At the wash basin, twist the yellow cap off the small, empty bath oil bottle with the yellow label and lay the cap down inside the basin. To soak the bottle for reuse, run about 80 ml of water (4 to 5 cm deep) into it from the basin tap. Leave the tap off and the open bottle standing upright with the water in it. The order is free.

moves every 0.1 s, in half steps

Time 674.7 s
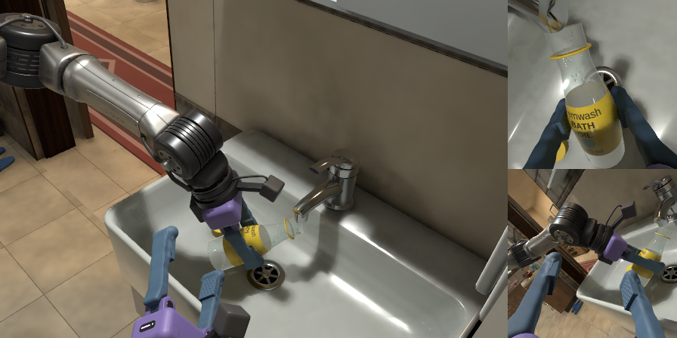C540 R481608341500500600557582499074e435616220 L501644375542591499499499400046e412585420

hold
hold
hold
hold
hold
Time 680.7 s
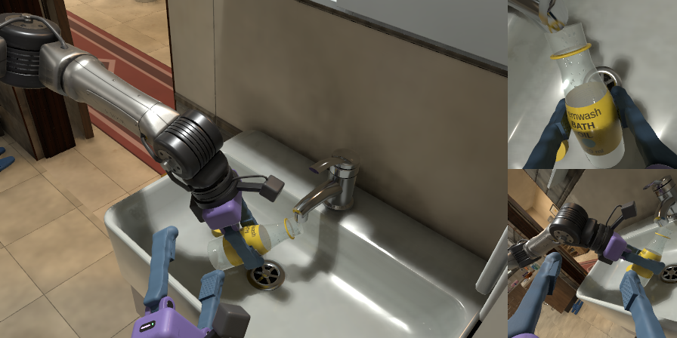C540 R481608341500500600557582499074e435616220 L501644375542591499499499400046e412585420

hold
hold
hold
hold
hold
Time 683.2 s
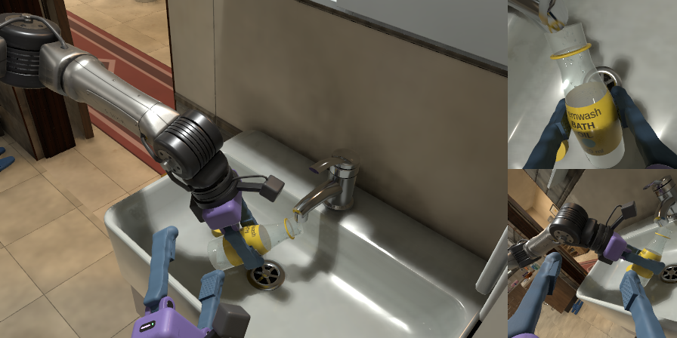C540 R481608341500500600557582499074e435616220 L501644375542591499499499400046e412585420

hold
hold
hold
hold
hold
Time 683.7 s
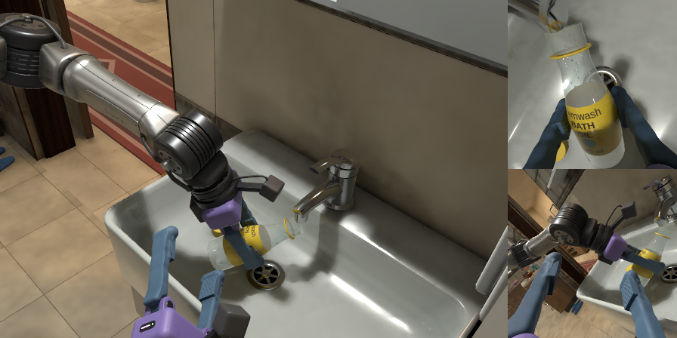C540 R481608341500500600557582499074e435616220 L501644375542591499499499400046e412585420

hold
hold
hold
hold
hold
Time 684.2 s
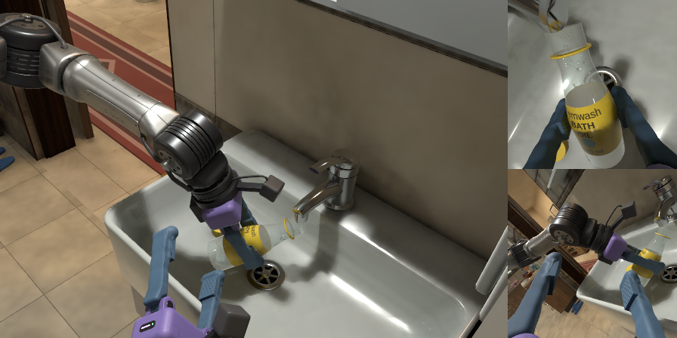C540 R481608341500500600557582499074e435616220 L501644375542591499499499400046e412585420

hold
hold
hold
hold
hold
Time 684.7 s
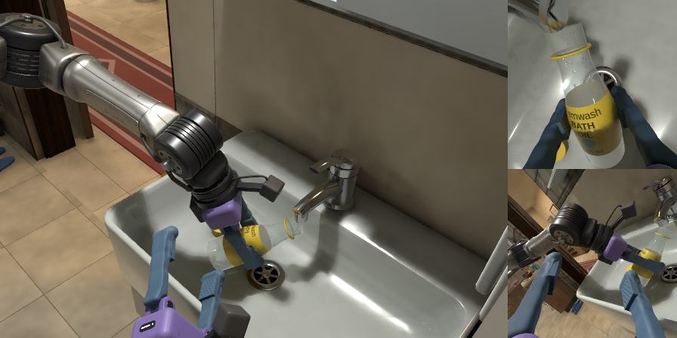C540 R481608341500500600557582499074e435616220 L501644375542591499499499400046e412585420

hold
hold
hold
hold
hold
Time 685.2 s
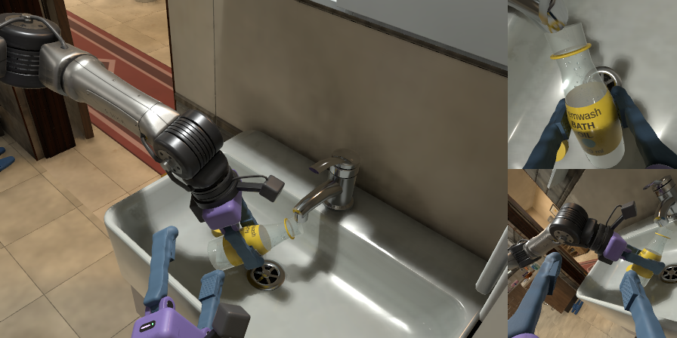C540 R481608341500500600557582499074e435616220 L501644375542591499499499400046e412585420

hold
hold
hold
hold
hold
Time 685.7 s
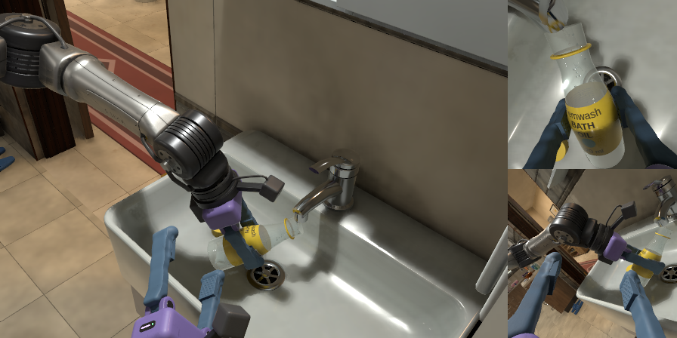C540 R481608341500500600557582499074e435616220 L501644375542591499499499400046e412585420

hold
hold
hold
hold
hold
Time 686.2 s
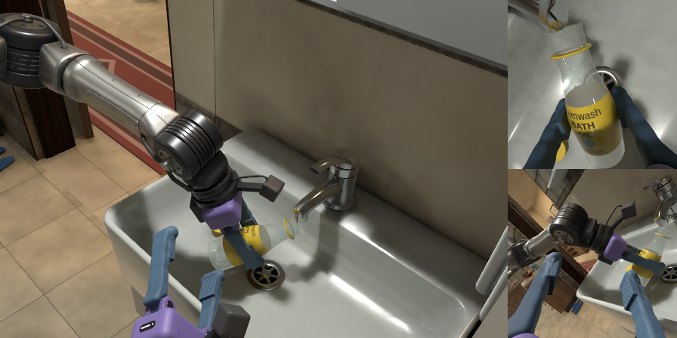C540 R481608341500500600557582499074e435616220 L501644375542591499499499400046e412585420

hold
hold
hold
hold
hold
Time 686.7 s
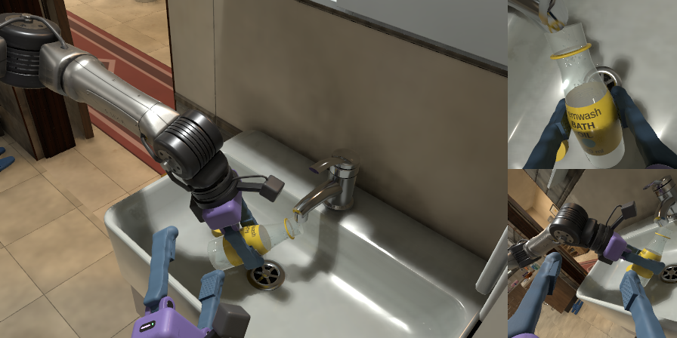C540 R481608341500500600557582499074e435616220 L501644375542591499499499400046e412585420

hold
hold
hold
hold
hold
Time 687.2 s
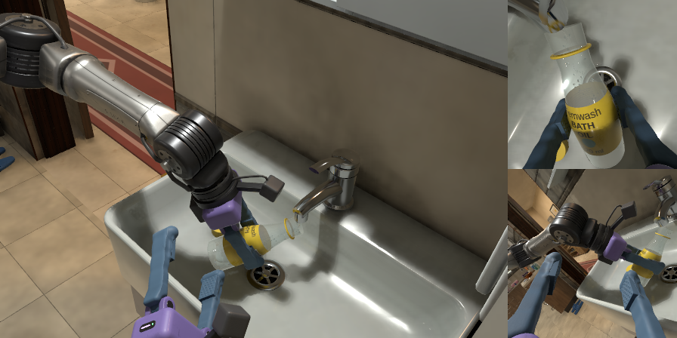C540 R481608341500500600557582499074e435616220 L501644375542591499499499400046e412585420

hold
hold
hold
hold
hold
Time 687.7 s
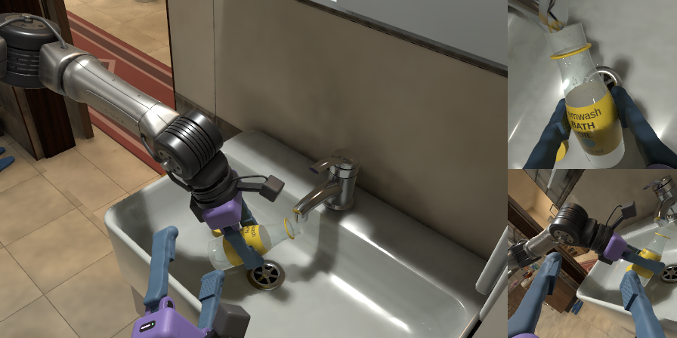C540 R481608341500500600557582499074e435616220 L501644375542591499499499400046e412585420

hold
hold
hold
hold
hold
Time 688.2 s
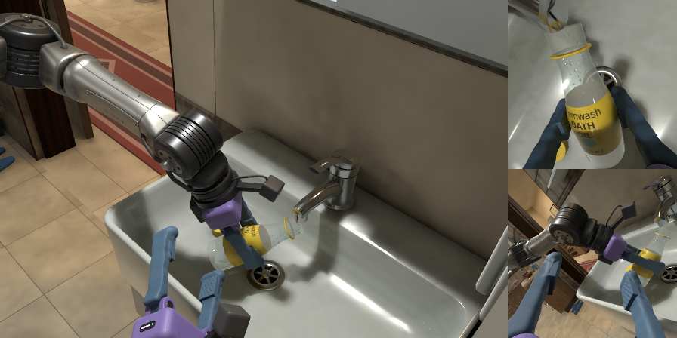C540 R481608341500500600557582499074e435616220 L501644375542591499499499400046e412585420

hold
hold
hold
hold
hold
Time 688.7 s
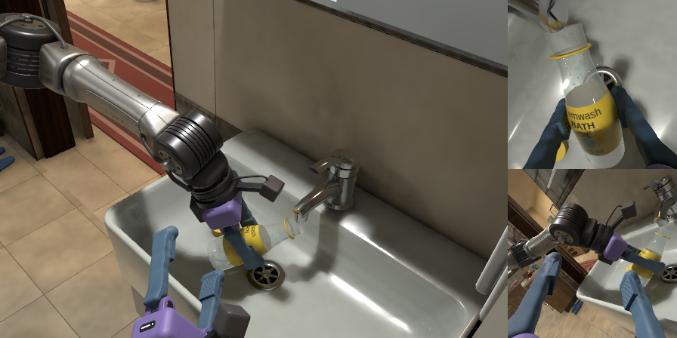C540 R481608341500500600557582499074e435616220 L501644375542591499499499400046e412585420

hold
hold
hold
hold
hold
